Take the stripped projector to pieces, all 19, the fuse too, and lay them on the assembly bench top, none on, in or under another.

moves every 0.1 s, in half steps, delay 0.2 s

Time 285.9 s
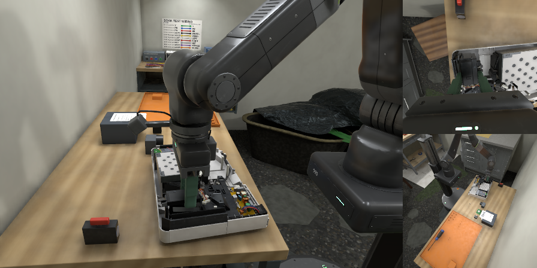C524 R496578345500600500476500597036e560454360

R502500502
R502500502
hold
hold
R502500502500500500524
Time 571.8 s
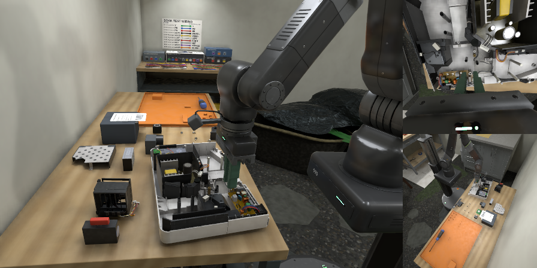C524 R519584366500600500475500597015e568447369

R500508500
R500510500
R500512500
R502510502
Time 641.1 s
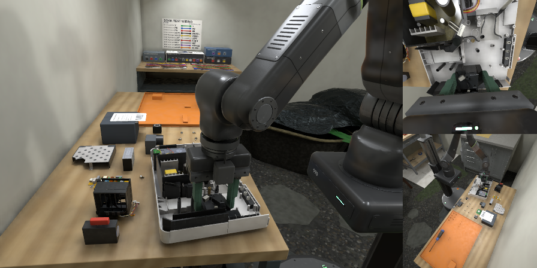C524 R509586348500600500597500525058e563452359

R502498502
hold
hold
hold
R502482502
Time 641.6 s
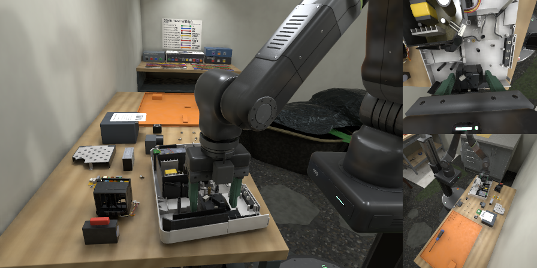C524 R509585347500600500597500525072e563452359

R502462502
R502446502
R502436500
R506422494
R511412485500500500510
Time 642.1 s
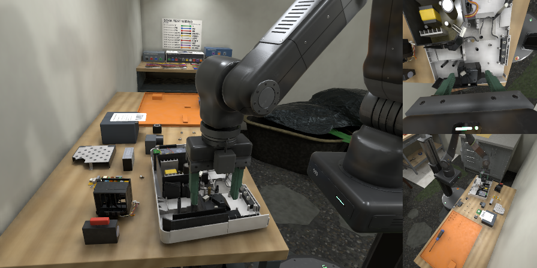C524 R509578347500600500597500525072e567449361

R522418470
R535432455500500500519
R539448439
R541458431500500500520
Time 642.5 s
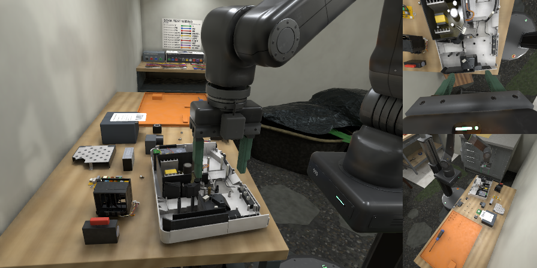C524 R510563345500600500597500525072e579443365

R542466425
R546468422500500498507
R542470426
R537470435498498500503
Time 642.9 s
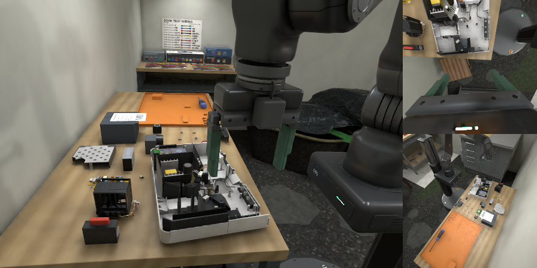C524 R520551329500600500597500525100e588440364

R532472445
R528474454
R523478466
R516482477
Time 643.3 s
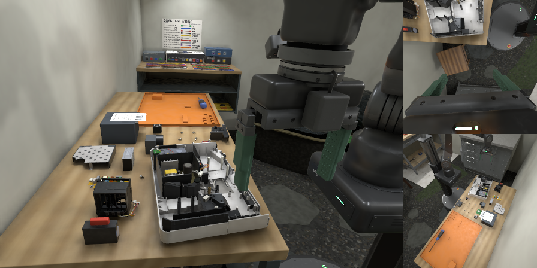C524 R527545315500600500597500526110e593439361

R509490489
hold
R500498502
hold
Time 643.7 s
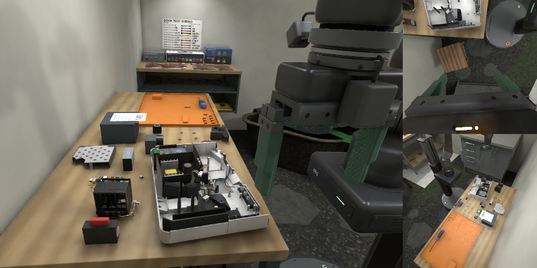C524 R532541308500600500597500526110e595439360

hold
hold
hold
hold
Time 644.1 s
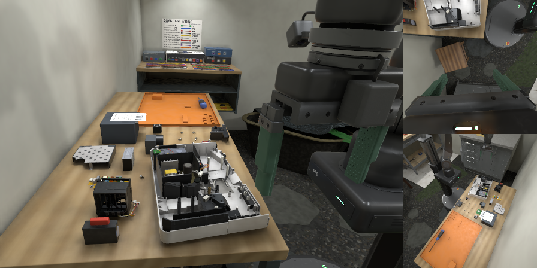C524 R532541308500600500597500526110e595439361

hold
hold
hold
hold
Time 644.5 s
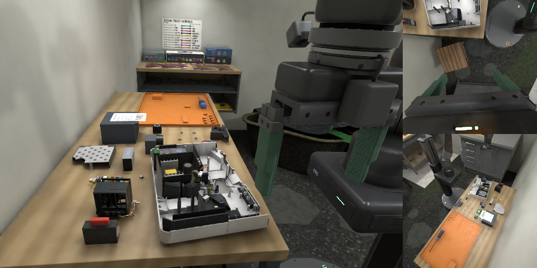C524 R532541308500600500597500526110e595439361

done
